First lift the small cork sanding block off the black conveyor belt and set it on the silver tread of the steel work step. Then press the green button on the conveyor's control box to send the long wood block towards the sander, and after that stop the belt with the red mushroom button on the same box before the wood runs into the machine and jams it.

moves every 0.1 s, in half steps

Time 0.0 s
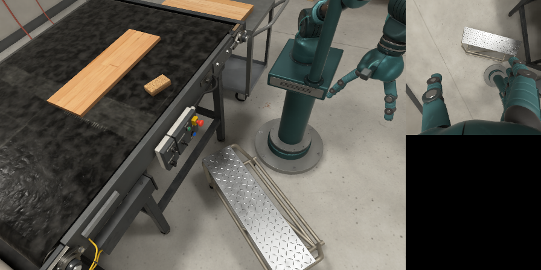C553 R593647379486598485432502574126t500424645i535574647m512574647r488574647l465574647

hold
Ri500503499l500503499
Ri500511495l500511495
Ri500517491l500517491
Ri500520489l500520489
hold
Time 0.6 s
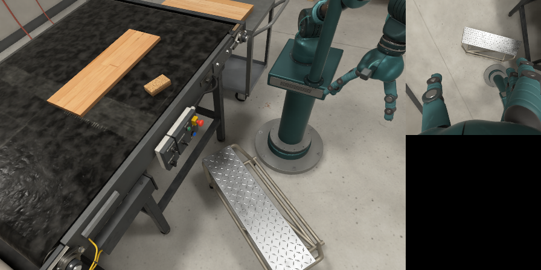C553 R593647379486598485432502574126t500424645i535589640m512574647r488574647l465589640

Ri500513491l500513491
hold
hold
Ri500504496l500504496
R498500500
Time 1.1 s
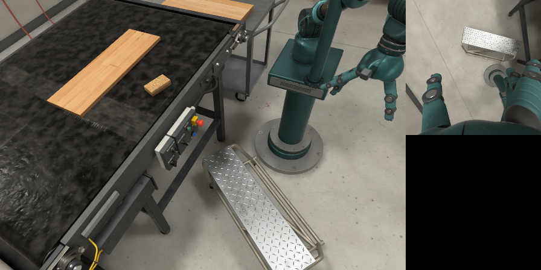C553 R593647379486598485432502574126t500424644i535600632m512574647r488574647l465600632

R492500499i500504496l500504496
R482502501500500502500
R472504500501500504500i500504496l500504496
R460504500503500506500
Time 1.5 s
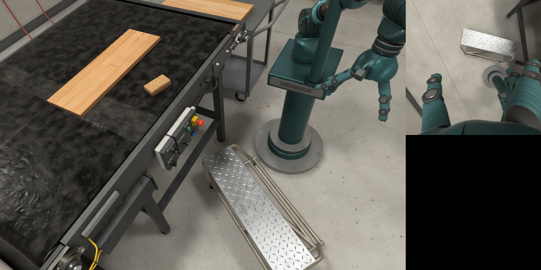C553 R588648379484598485432500574126t500424644i535599632m512574647r488574647l465599632

R446504503503500506500
R434504504503500508500
R422508504504500510500
R414506508504500510500
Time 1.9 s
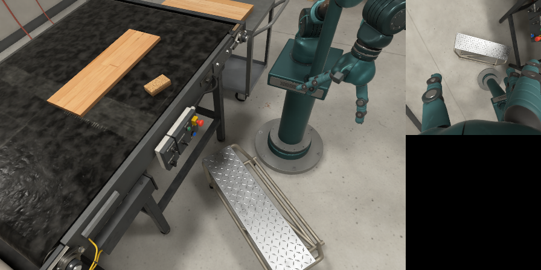C553 R573649380479597488432494573126t500424644i535599632m512574647r488574647l465599632

R402508510504500512500
R397508512504498512500
R387512518506498511500
R380512521506498513500
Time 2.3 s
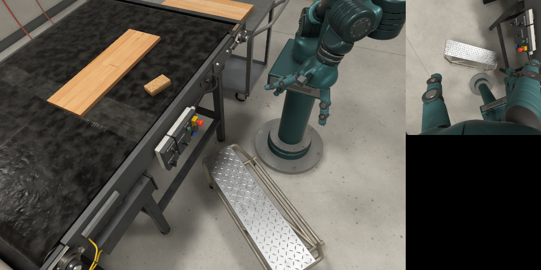C553 R551651384471595491432486572126t500424644i535599632m512574647r488574647l465599632

R373512528506500513500
R370516533506498513500
R367518540504498512500
R365516544504498512500
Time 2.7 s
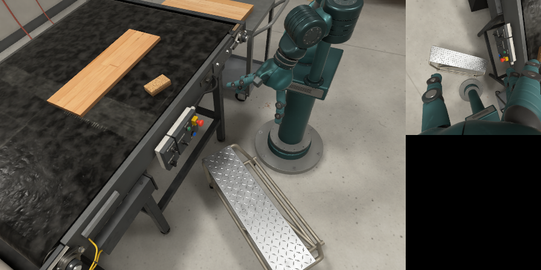C553 R522655392463593495433477571126t500424644i535599632m512574647r488574647l465599632

R366518550504496510500
R365524556504496510500
R367522566504496510500
R372526571503496508500
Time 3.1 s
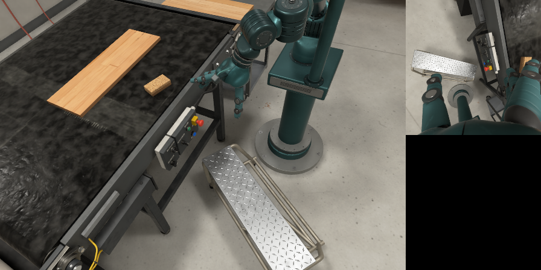C553 R494660404458591497432470568126t500424644i535599632m512574647r488574647l465599632

R376526576501496506500
R381530582499496506500
R390532584499496504500
R399532589497496505500
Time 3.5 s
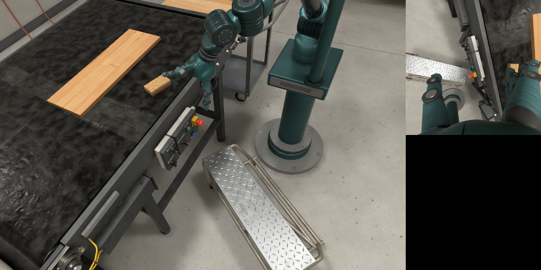C553 R470666422455589496432468566126t500424644i535599632m512574647r488574647l465599632

R407532592496496503500
R414532595494496501500
R424534595492496501500
R434534596492498501500
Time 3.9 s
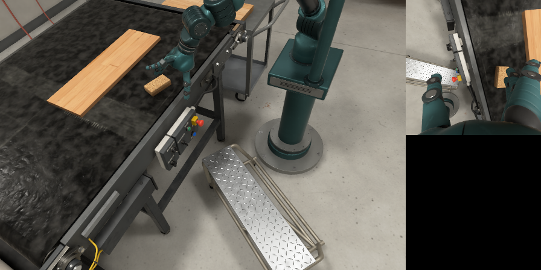C553 R452674442454589491430470565126t500424644i535599632m512574647r488574647l465599632

R444532592492498499500
R450530591490498500500
R460528589488500500500
R469526584488500498500
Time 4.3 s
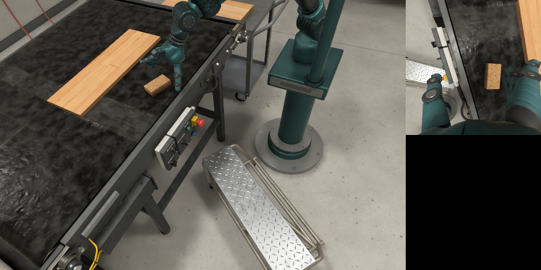C553 R443680460455588485430475567126t500424644i535599632m512574647r488574647l465599632

R473524583488500498500
R480520576486500498500
R485518569486502500500
R488516567486502500500
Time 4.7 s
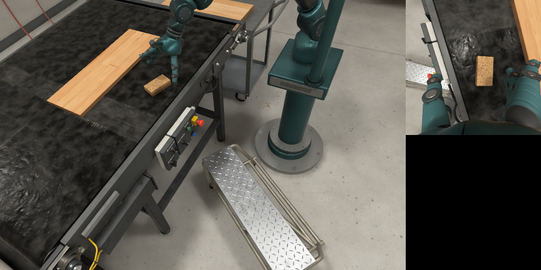C553 R438684476455586476430482569126t500424644i535599632m512574647r488574647l465599632

R493514560488502498500
R497510555488502498500
R498508549488502500500
R499506545490502500500
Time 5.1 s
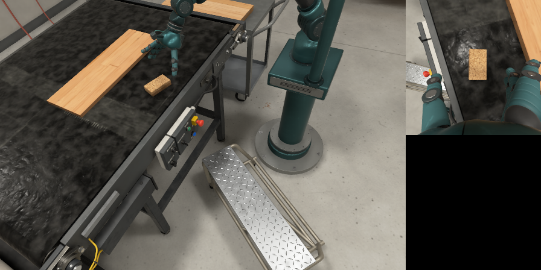C553 R438686487455584469431489571126t500424644i535599632m512574647r488574647l465599632

R502506538490502500500
R501504532492502499500
R502504526492502499500
R501502520494502501500
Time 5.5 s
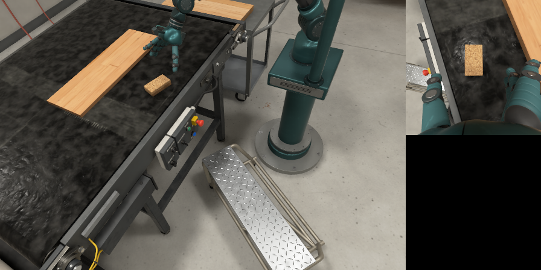C553 R438687494455582465432494573126t500424644i535599632m512574647r488574647l465599632

R501502516496502501500
R501500508
hold
hold
hold
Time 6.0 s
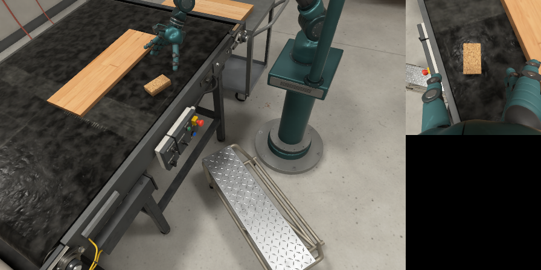C553 R438687495455581464432495573126t500424644i535599632m512574647r488574647l465599632

R491518491t500502500i500504497m500498500r500498500l500504497
R479538483t500506500m500494500r500494500
R472558474t500509500m500491500r500491500
R467564469t500511500m500490500r500490500
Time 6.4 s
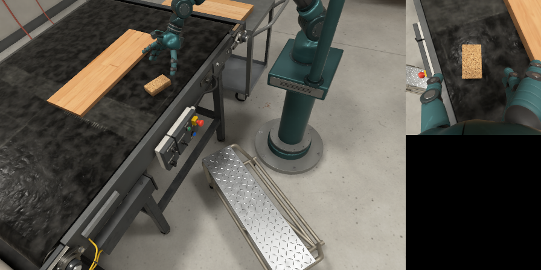C553 R435694492455582464432495573121t500429645i535602630m512568647r488568647l465602630

R465568469t500510499m500490499r500490499
R467564473500502500500t500508499m500496499r500496499
R472552476t500507500m500496500r500496500
R479538481t500502501m500497501r500497501
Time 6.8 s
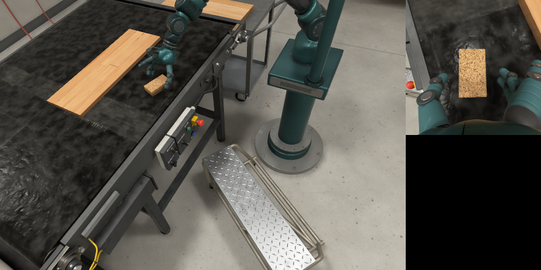C553 R428707486455582464433495574103t500439645i535602629m512559646r488559646l465602629

R488522490t500510502i500497502m500487501r500487501l500497502
R495510495t500498499i500500499m500498500r500498500l500500499
Rt500501499i500501499l500501499
Rt500503500i500501499m500499500r500499500l500501499
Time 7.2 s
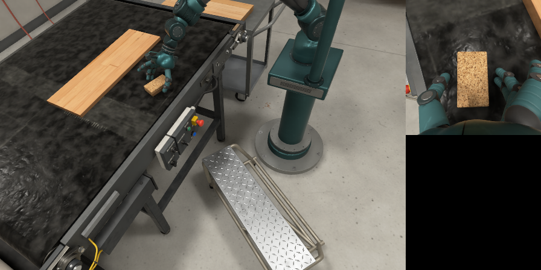C553 R426710485455582464433495574095t500441645i535601630m512554647r488554647l465601630

Rt500501499i500501499m500502500r500502500l500501499
hold
Rt500501499m500500499r500500499
Rt500504499m500495499r500495499
Rt500508500m500491500r500491500
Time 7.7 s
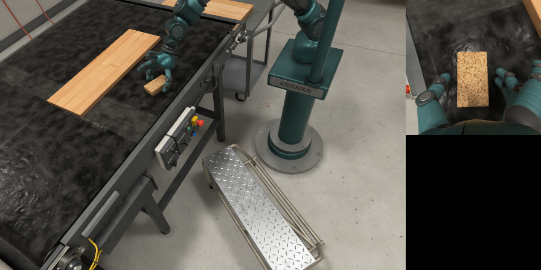C553 R426710485455582464433495574090t500444644i535602629m512552646r488552646l465602629

Rt500511500m500490500r500490500
Rt500510500m500489500r500489500
Rt500508500m500488500r500488500
Rt500507500m500489500r500489500
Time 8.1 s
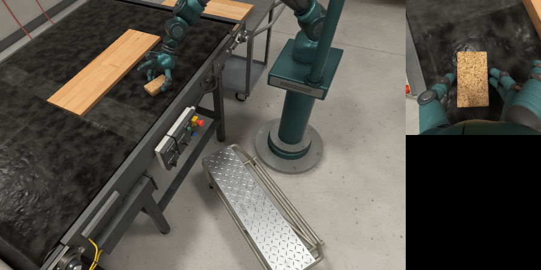C553 R426710485455582464433495574069t500452645i535602629m512539647r488539647l465602629

Rt500507500m500495500r500495500
Rt500508500m500495500r500495500
Rt500508500m500497500
Rt500504499m500495499r500496499
Rt500518497i500498502m500485497r500485497l500498502
Rt500530492i500496503m500475493r500475493l500496503
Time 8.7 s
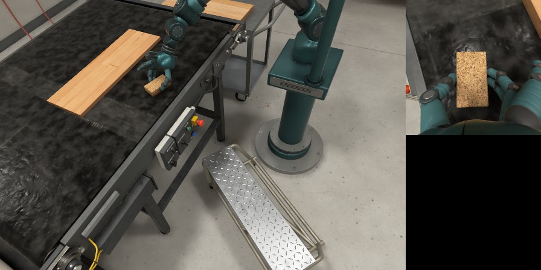C553 R426710485455582464433495574058t500458644i535602629m512534646r488534646l465602629

Rt500535490i500494505m500473492r500473492l500494505
Rt500536489i500494505m500471492r500471492l500494505
R500498500i500494505l500494505
R500490500t500535490i500493505m500472492r500472492l500493505
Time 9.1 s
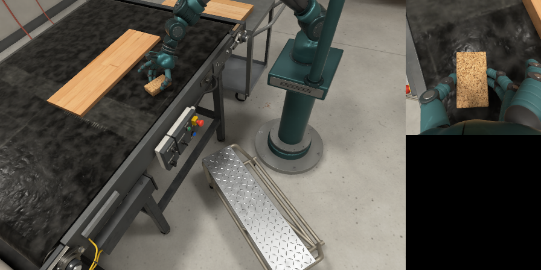C553 R426710485455582464433495574056t500459644i535596634m512533646r488533646l465596634

R500468500t500533491i500493504r500473493l500493504
R504446499i500493504m500473493l500493504
R517426491t500532492i500493504m500474493r500474493l500493504
R533416479
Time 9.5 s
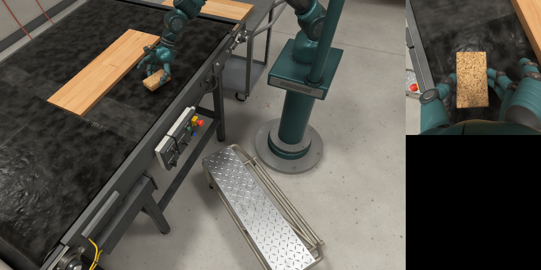C553 R427700484454582464433495574056t500459644i535588639m512533646r488533646l465588639

R551426466t500531492i500496503l500496503
R559446462i500496503r500475493l500496503
R541470475i500495503l500495503
Ri500494503l500494503
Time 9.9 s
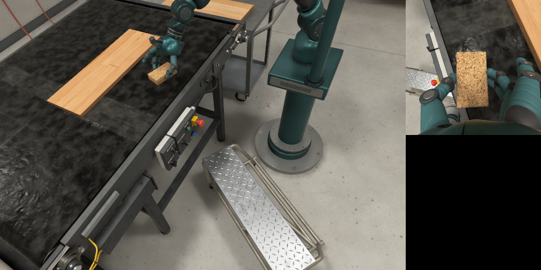C553 R438687478454581464433494574056t500459644i535583643m512533646r488533646l465583643

hold
hold
R535496478
R570490454500502500500
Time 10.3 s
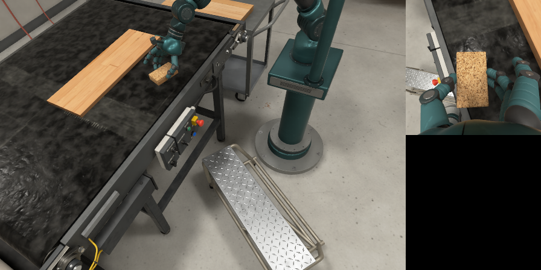C553 R440688476455582464433495574056t500459644i535579644m512533646r488533646l465579644

R590488441
R594492440500504500500
R596496440
R596500440500502500500
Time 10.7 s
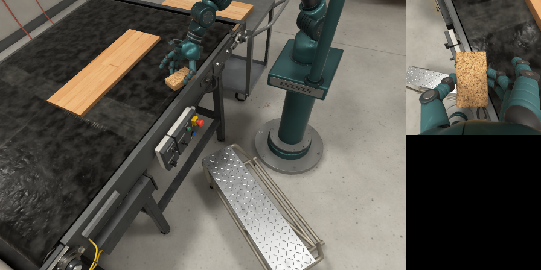C553 R459686463453581465435495575056t500459644i535579644m512533646r488533646l465579644

R594506440500502498500
R594512440500502498500
R592520441500502500500
R590526441500502500500
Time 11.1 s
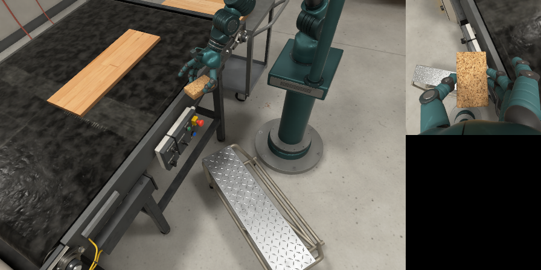C553 R479688451453581466436495576056t500459644i535579644m512533646r488533646l465579644

R587534446500504500500
R587546446
R581558449502502498500
R575566452502502498500
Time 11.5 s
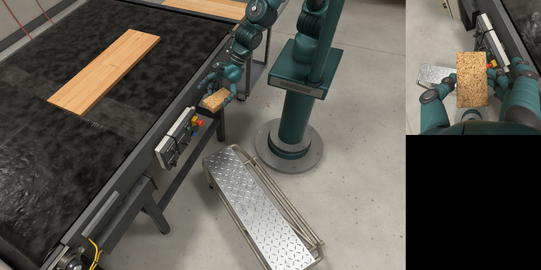C553 R497698439452582467437495578056t500459644i535579644m512533646r488533646l465579644

R566576457500502500500
R559586462500502500500
R550594470500502500500
R541598475500504500500
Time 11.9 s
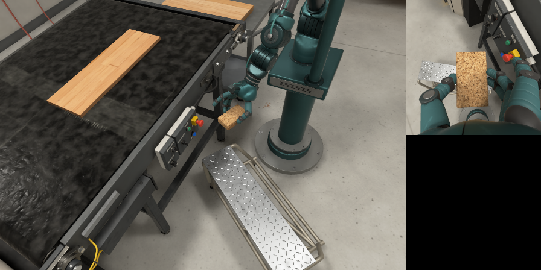C553 R510715431452582468439495579056t500459644i535579644m512533646r488533646l465579644

R531604481
R524608486500502500500
R517608489498502500500
R511610492500502500500
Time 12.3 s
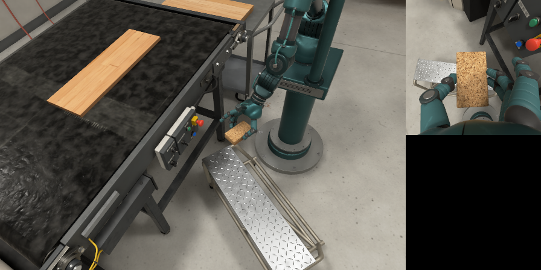C553 R515738428451582469440495580056t500459644i535579644m512533646r488533646l465579644

R506612497500502500500
R502610500500502500500
R502610500500504500500
R502612500
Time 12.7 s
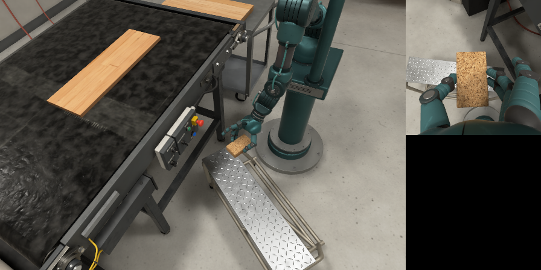C553 R516761427451582470442495581056t500459644i535579644m512533646r488533646l465579644

R502612500498502500500
R500610502500502500500
R500610502500504500500
R500612500
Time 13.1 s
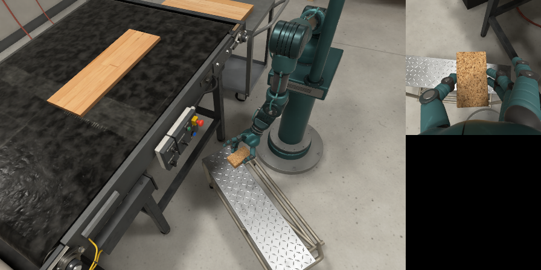C553 R516785427450582471444495583056t500459644i535579644m512533646r488533646l465579644

R500610500
R500610500500502500500
R500610500500504500500
R500610500
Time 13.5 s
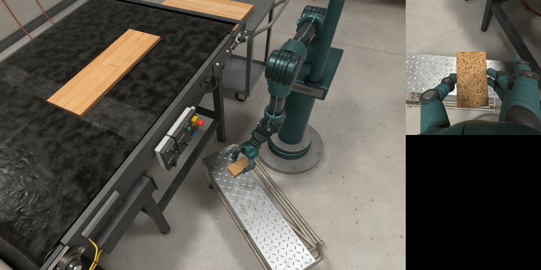C553 R516809427450582472445495584056t500459644i535579644m512533646r488533646l465579644

R500610502
R502610502
R502610500
R500608500
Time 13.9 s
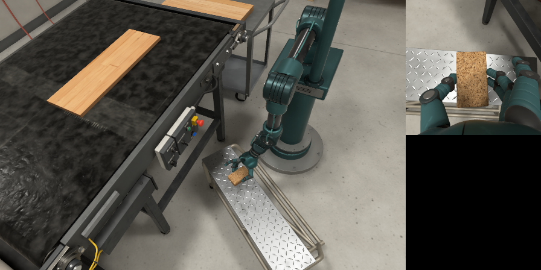C553 R516832427450582472446495584056t500459644i535579644m512533646r488533646l465579644

R500600500
R502588502
R502564500
R500542500
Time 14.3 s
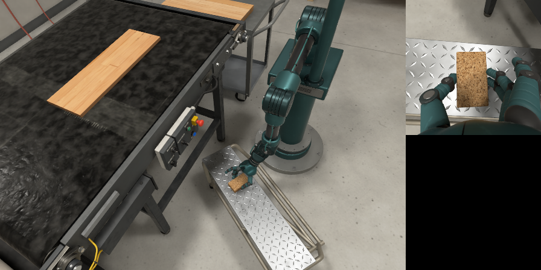C553 R516851427450582472446495584056t500459644i535579644m512533646r488533646l465579644

R500528498
R500524500
R500514502
hold
